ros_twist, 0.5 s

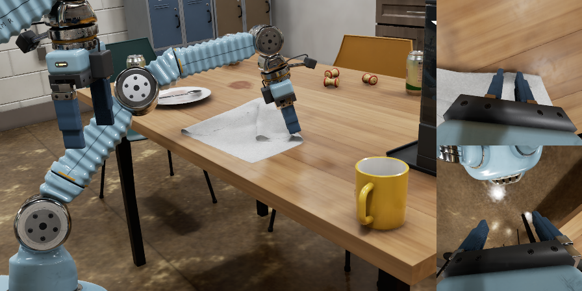R 313 13 207, 0 0 -100, 0 100 0, 94. L 565 556 23, 25 7 -97, 24 -97 -1, 27. Camera 680 -666 439, -23 91 -35, 97 21 -8

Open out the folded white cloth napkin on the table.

right_twist: {linear: {x: 0.000, y: 0.000, z: 0.000}, angular: {x: 0.00, y: 0.00, z: 0.00}}
right_gripper: {position: 0.094}
left_twist: {linear: {x: 0.000, y: -0.001, z: -0.007}, angular: {x: -0.01, y: -0.01, z: 0.00}}
left_gripper: {position: 0.017}
